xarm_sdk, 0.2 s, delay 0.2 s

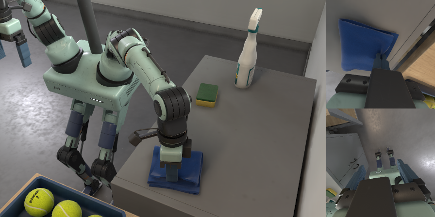R 296 23 1095, 0 0 -100, 0 -100 0, 94. L 376 584 932, 4 4 -100, 94 33 5, 4. Camera 872 791 1581, -71 -33 -63, -43 91 0
right.set_servo_cartesian([296.3, 23.3, 1095.0, -180.0, 0.0, 0.1])
right.set_gripper_position(850)
left.set_servo_cartesian([376.5, 583.7, 931.5, 177.3, -1.2, 109.3])
left.set_gripper_position(34)

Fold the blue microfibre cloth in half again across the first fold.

right.set_servo_cartesian([296.4, 23.4, 1094.8, -180.0, 0.0, 0.1])
left.set_servo_cartesian([377.7, 583.9, 931.3, 177.2, -1.5, 109.3])
left.set_gripper_position(216)
